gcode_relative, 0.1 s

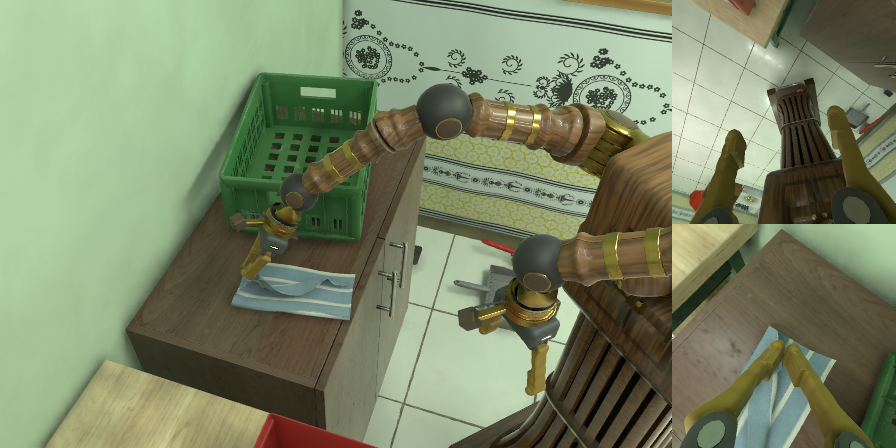R 675 -448 72, 54 -7 -84, -32 -94 -13, 1. L 414 14 232, 0 0 -100, 0 -100 0, 100. Camera 860 368 1048, -29 -63 -72, -90 43 -1

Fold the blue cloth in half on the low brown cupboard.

T1 G91 G1 X-3.8 Y-12.1 Z-4.4 A0.9 B-0.4 C-2.6 S0.0
